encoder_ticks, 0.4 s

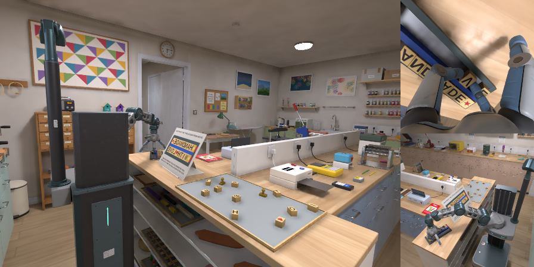R joints 48 6 52 60 0 69 -32, 471 -534 31, 0 0 -100, 93 -37 0, 27, tips 0 -24 157, 113 0 146, 0 21 156, -114 0 146. Torso joints 575. Base. Camera -1123 187 417, 79 -60 -13, -61 -79 3
2596,2112,2634,2727,2049,2830,1686,27,0,-24,157,113,0,146,0,21,156,-114,0,146,575,0,0,2048

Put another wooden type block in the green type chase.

2596,2111,2632,2716,2050,2843,1686,33,0,-24,157,114,0,145,0,29,159,-114,0,146,575,0,0,2048
